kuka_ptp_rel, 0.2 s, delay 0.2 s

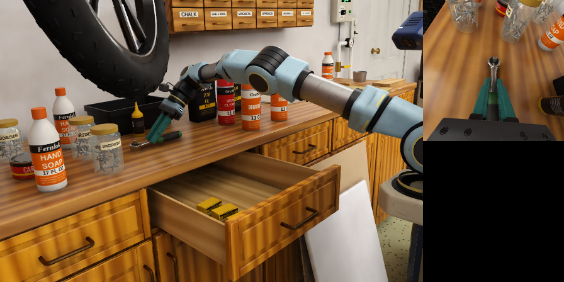R joints 76 65 -35 43 76 80 71, 356 -893 194, 67 -14 -73, -4 -99 15, 15. Torso joints 587. Camera 978 91 516, -64 -71 -29, -73 68 -5

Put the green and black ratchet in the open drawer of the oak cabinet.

PTP_REL {A1 -5.42, A2 -8.52, A3 -1.86, A4 16.13, A5 0.80, A6 -7.77, A7 -1.59}
GRIP(0.0)
